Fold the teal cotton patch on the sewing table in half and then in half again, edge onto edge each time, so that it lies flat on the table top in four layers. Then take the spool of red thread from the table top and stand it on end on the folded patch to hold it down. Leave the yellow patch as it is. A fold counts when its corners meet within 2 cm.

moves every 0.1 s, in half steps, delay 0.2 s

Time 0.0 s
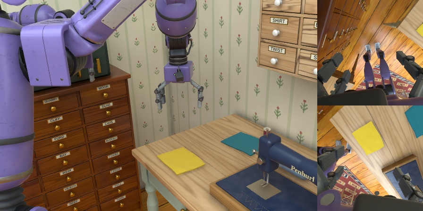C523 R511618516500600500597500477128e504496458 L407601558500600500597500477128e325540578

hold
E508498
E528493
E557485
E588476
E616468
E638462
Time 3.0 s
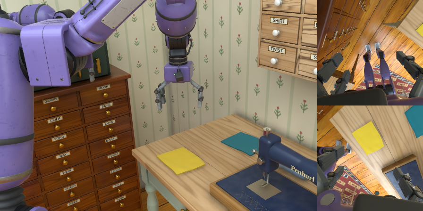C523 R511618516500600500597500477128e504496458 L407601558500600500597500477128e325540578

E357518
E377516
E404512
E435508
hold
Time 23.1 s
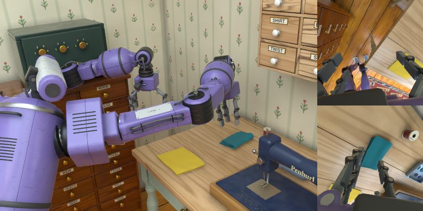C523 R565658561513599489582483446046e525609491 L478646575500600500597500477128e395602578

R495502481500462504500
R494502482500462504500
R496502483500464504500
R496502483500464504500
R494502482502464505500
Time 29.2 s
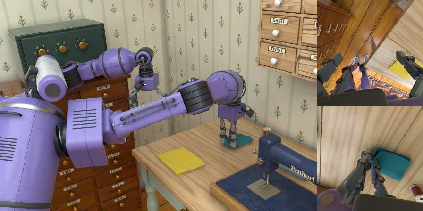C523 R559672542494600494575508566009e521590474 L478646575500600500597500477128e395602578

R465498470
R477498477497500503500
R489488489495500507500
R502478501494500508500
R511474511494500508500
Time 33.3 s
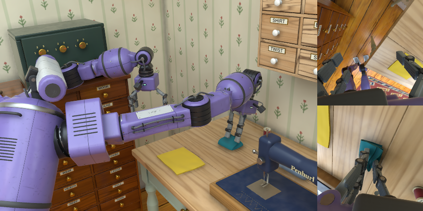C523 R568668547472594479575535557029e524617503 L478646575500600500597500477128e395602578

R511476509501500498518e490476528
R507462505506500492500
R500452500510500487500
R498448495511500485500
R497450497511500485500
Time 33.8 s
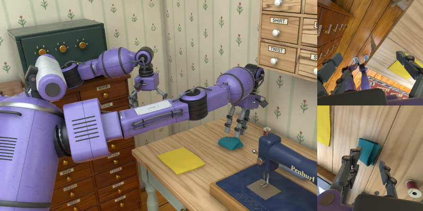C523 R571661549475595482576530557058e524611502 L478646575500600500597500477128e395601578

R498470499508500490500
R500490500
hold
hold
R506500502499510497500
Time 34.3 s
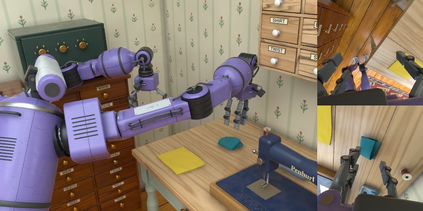C523 R570653549484598488578519559058e525606494 L478646575500600500597500477128e395601578

R514500504499522491500
R519504506500528489500
R521504507501532487500
R522504509504534486500
R523502507504536486500
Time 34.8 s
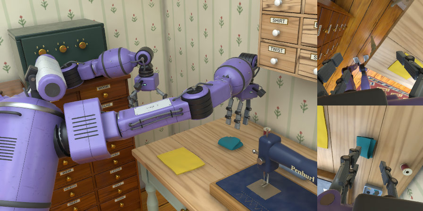C523 R573653550488599490588515545058e525606494 L478646575500600500597500477128e395601578

R524502506503536488500
R523502507503534488500
R523502507505534489500
R523502507505534487500
R523502507507534488500
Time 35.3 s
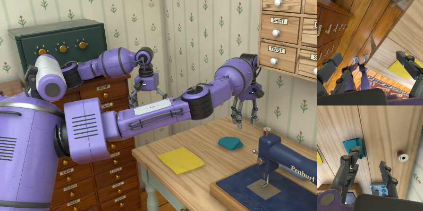C523 R580654552498600496599503513058e525606493 L478646575500600500597500477128e395601578

R523502507506534490500
R523502507506536490500
R522504509508536490500
R523502507508534490500
R524502506508534490500
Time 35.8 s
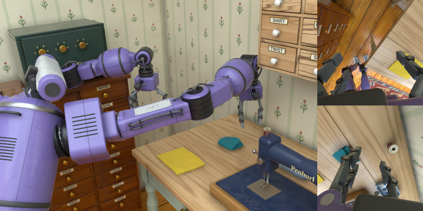C523 R586655554508600500597493479058e525606492 L478646575500600500597500477128e395601578

R523502507510534491500
R523502507511534489500
R521502507512534492500
R521502507512534492500
R523502507512534492500
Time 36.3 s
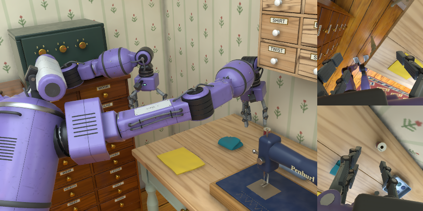C523 R592656556518598505584488447058e525606491 L478646575500600500597500477128e395601578

R522504509514532493500
R523504507514532493500
R523502507514534493500
R523500507516534494500
R521502507516532494500
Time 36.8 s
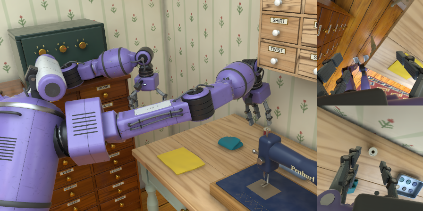C523 R599656558527596510562491422058e525606490 L478646575500600500597500477128e395601578

R519502506513528495500
R517502505512522496500
R509500504507512499500
hold
R500500500
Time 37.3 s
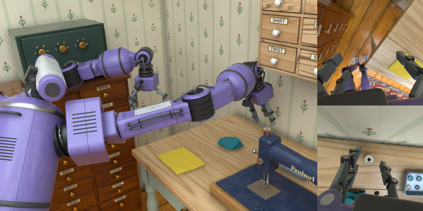C523 R604657560534593514539500408058e525606490 L478646575500600500597500477128e395601578

hold
R502504501
R506522502
R509540504
R509542504
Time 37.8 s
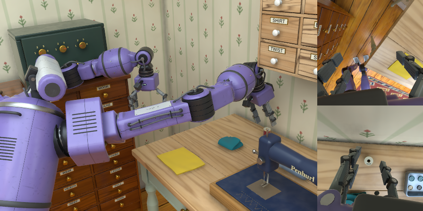C523 R605659560534593514539500408058e525607490 L478646575500600500597500477128e395601578

R507534503
R506526502
R504522502
R502514501
hold
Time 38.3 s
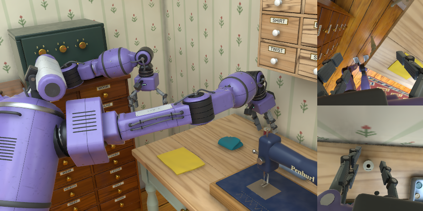C523 R606668560534593514539500408058e526611492 L478646575500600500597500477128e395601578

hold
R500498500501500498465
hold
hold
hold
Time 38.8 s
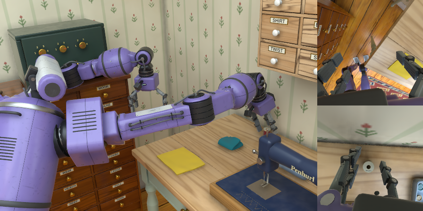C523 R607668561535593515539500408058e526611492 L478646575500600500597500477128e395601578

hold
hold
hold
hold
R500500500500500500492
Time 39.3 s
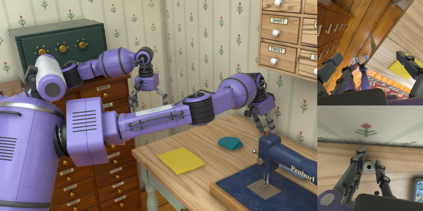C523 R607668561535593515539500408030e526611492 L478646575500600500597500477128e395601578

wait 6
R494484498
R488466497
R477452493
R465452490
R459466489
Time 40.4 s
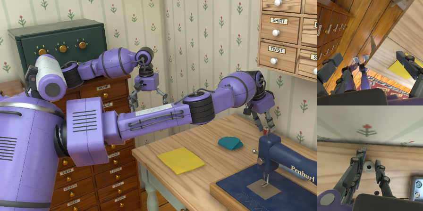C523 R605663560535593515539500408030e525607488 L478646575500600500597500477128e395601578

R457484489
R455492488
R452492486
R435488484
R416490478
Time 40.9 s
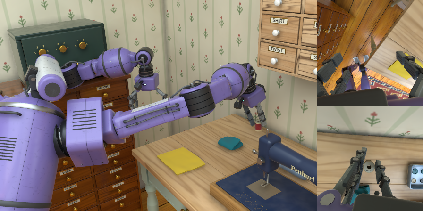C523 R593657557536592515539500408030e523595478 L478646575500600500597500477128e395601578

R407488474e472444452
R409488475
R420490479
R434492481498500504500
R463496489
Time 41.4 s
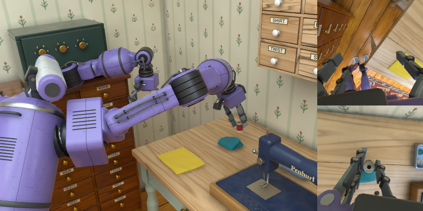C523 R570654551536592515539500408030e515579465 L478646575500600500597500477128e395601578

hold
hold
R501500503
R497500501
R496512498
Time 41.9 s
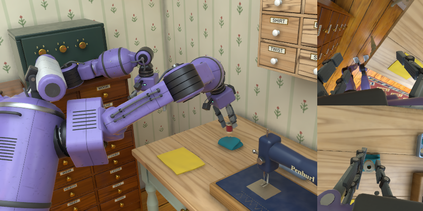C523 R563653549534593514539500408030e513577463 L478646575500600500597500477128e395601578

R496526498
R496532500
R498530499
R498526499
R500522500
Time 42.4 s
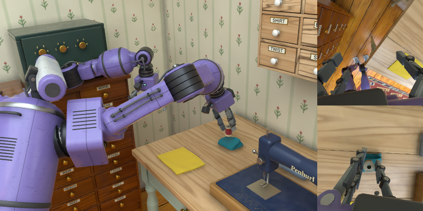C523 R562658549535593514539500408030e514578464 L478646575500600500597500477128e395601578

R503516503
R505510504500500500522
hold
hold
hold
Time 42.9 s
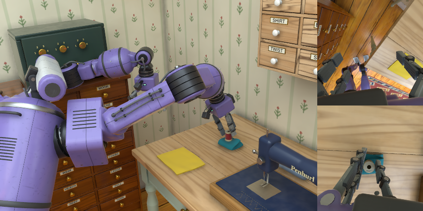C523 R563663550534593514538500408030e515579465 L478646575500600500597500477128e395601578

hold
hold
hold
hold
R498486499
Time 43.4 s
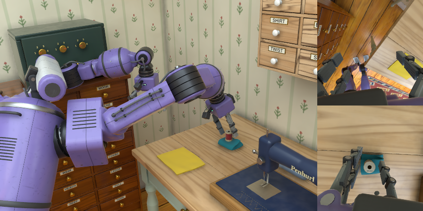C523 R563663550534593514539500408052e514579465 L478646575500600500597500477128e395601578

R496472498
R493460495
R494454493
R504446486
R514438476
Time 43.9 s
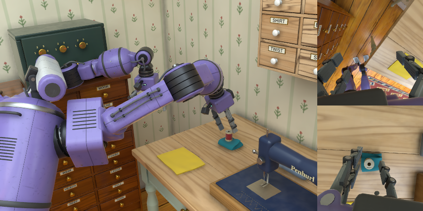C523 R562655549535593514539500408052e512576463 L478646575500600500597500477128e395601578

R525436467
R531436461
R531442463
R526454470
R514474482
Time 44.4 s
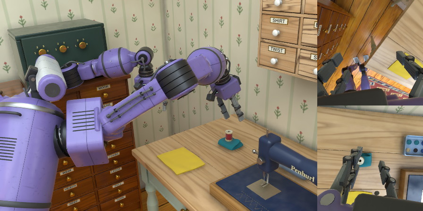C523 R568638540534593515539500408052e508572457 L478646575500600500597500477128e395601578

R504492495
hold
hold
hold
hold
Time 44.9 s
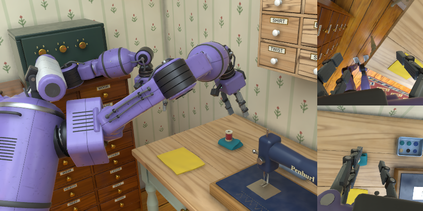C523 R570634538534593514539500408052e507571456 L478646575500600500597500477128e395601578

hold
hold
hold
hold
hold
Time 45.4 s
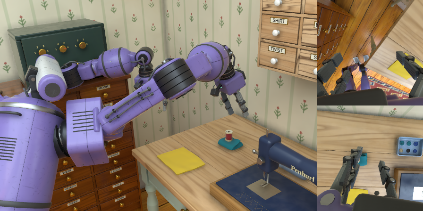C523 R570634538534593514539500408052e507571456 L478646575500600500597500477128e395601578

hold
hold
hold
hold
hold
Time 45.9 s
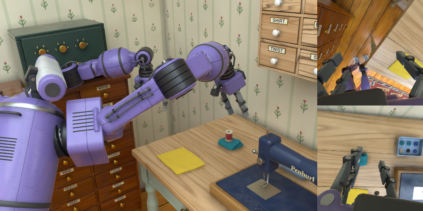C523 R570634538534593514539500408052e507571456 L478646575500600500597500477128e395601578

done
